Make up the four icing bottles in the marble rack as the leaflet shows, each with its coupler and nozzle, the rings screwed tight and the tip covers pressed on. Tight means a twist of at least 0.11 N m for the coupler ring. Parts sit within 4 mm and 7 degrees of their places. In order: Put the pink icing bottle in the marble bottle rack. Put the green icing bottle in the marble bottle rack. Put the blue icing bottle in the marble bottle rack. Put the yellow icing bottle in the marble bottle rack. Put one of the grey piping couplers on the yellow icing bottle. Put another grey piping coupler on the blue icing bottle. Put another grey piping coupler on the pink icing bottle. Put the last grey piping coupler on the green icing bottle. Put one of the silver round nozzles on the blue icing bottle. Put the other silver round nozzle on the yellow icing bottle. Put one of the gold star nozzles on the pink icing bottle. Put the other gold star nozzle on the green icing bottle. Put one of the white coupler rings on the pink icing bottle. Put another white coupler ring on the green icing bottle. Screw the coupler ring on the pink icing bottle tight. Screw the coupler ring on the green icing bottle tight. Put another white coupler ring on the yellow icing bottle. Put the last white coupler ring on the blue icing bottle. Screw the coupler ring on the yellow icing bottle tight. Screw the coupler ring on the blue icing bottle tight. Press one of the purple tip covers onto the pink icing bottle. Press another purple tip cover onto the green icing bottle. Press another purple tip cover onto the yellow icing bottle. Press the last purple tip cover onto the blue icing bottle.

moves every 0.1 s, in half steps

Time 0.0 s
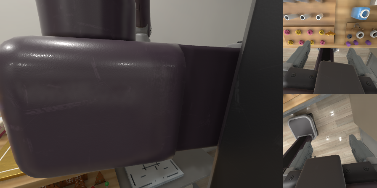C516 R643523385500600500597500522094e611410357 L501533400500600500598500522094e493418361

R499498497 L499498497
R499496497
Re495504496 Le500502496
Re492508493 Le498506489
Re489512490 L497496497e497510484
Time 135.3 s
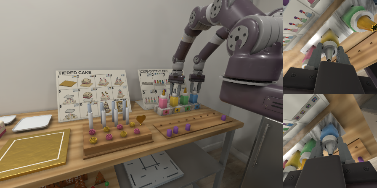C516 R600563485500600499598500482039e626457441 L559562465500600500580500440038e566458414

R502496501501614498500 L501498498500614500500
R503498499501614498500 L501498498502614501500
R501498498502614501500 L501498498502612501500
R501498498502612501500 L501498498502612501500
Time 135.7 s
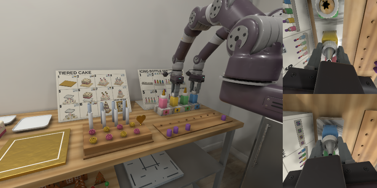C516 R600563485500600499561500421039e626457441 L559563465501600500520500402038e566458414

R501498498500612500500 L501498498502614501500
R501498498500614500500 L501498498500614500500
R501498498501616498500 L503498499500614500500
R501498498501608498514 L503498499502608501514
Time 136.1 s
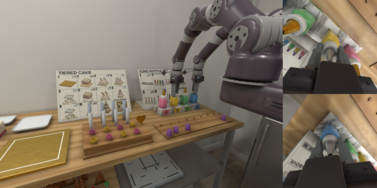C516 R600563485500600500482500402039e626457441 L559563465500600499441500419038e566459414

R501498496500572500509 L501498498502574501509
L501498498501528498500
R501498498502468501500 L501498498501468498500
R501498498502420501500 L501498498500420500500
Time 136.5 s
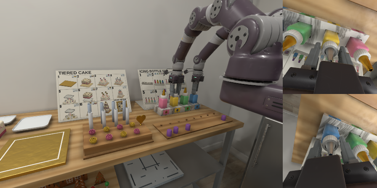C516 R600563484500600500452500412048e626457441 L559563465500600500418500443047e566459414

R501498498500396500500 L501498498500396500500
R501498496500394500500 L501498498500394500500
R501498496500392500500 L501498498500392500500
R501498496500392500500 L501498498500394500500
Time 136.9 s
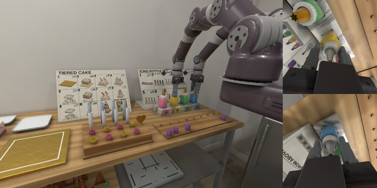C516 R600563484500600500526500403048e626457441 L559563466500600500480500402047e566458414

R501498498500392500500 L499500497500392500500
R501498498500394500500 L499500497500394500500
R500498500500392500500 L500498496500392500500
R500498500500392500500 L501498496500392500500
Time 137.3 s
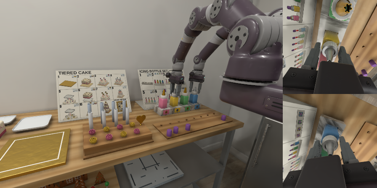C516 R600563485500600500587500450048e626457441 L559563465500600500555500417047e566458414

R501498498500392500500 L501498498500392500500
R501498498500394500500 L499498497500394500500
R501498498500392500500 L499496497500394500500
R499498497500392500500 L501498496500394500500
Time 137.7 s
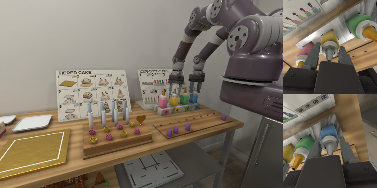C516 R600563485500600499596500527048e626457441 L559563465500600500598500480047e566458414

R499498497500392500500 L503498497500392500500
R501498498500394500500 L501498498500394500500
R501498498502392501500 L501498498500394500500
R501498496502394501500 L499500497500394500500
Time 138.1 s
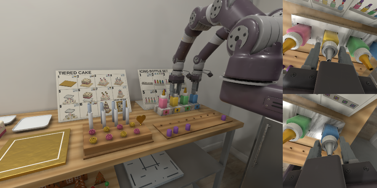C516 R600563485500600500549500587048e626457441 L559563465499600500583501555047e566458414

R501498496500392500500 L501498498500392500500
R501498496500392500500 L501498498500392500500
R501498498500392500500 L501498498502392501500
R501498498500392500500 L501498498502392501500
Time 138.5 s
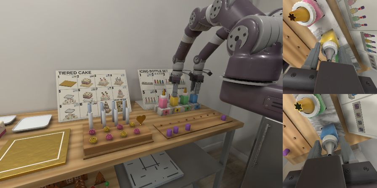C516 R600563485500600500473500596048e626457441 L559563465500600499519501598047e566459414

R501498498500392500500 L501496498500394500500
R501496498502392501500 L501498498500394500500
R500498500502394501500 L501498498502394501500
R501500498500394500500 L501498498502392501500
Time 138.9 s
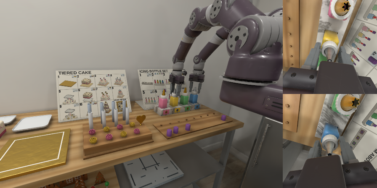C516 R600563485500600500412500548048e626457441 L559563465500600500444500583047e566459414

R501500496500394500500 L501498498500394500500
R501498498502400501460 L501498498500402500460
R501498498502438501460 L501498498500438500460
R501498498500480500461 L501498496500478500460
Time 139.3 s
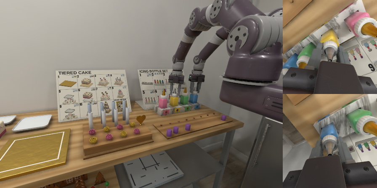C516 R600563484500600501401500485039e626457441 L559563465500600500405500532038e566459414

R501498498 L501498496500500500490
L501498496500502500490
L501498498500500500490
R501498498500500500500
hold
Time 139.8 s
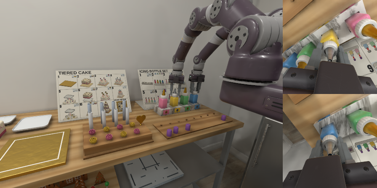C516 R600563484500600500401500484039e626457441 L559563465500600499405500531038e566459414

hold
R501498496500544500500 L501498498500544500500
R501498496500590500500 L499498497500588500500
R501498496500608500500 L500498496500608500500
